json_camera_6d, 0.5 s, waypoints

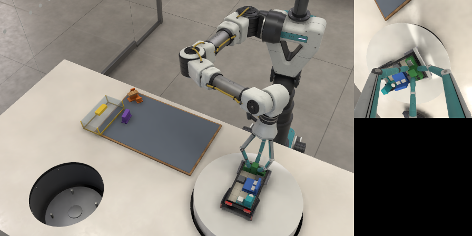R 283 170 1481, -9 81 58, 99 3 12, 30, tips 0 -21 199, 17 10 199, -19 11 200. Base. Camera 1374, -3 -67 -75
{"arm": {"position": [0.283, 0.170, 1.481], "rotation": [-0.079, -0.588, 0.805, 0.992, 0.030, 0.119], "gripper": 0.030, "thumb": [0.000, -0.021, 0.199], "index": [0.017, 0.010, 0.199], "middle": [-0.019, 0.011, 0.200]}, "base": [0.000, 0.000, 0.000]}

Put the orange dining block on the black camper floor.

{"arm": {"position": [0.281, 0.160, 1.472], "rotation": [-0.079, -0.588, 0.805, 0.992, 0.030, 0.119], "gripper": 0.033, "thumb": [0.000, -0.022, 0.200], "index": [0.019, 0.011, 0.200], "middle": [-0.020, 0.012, 0.200]}, "base": [0.000, 0.000, 0.000]}
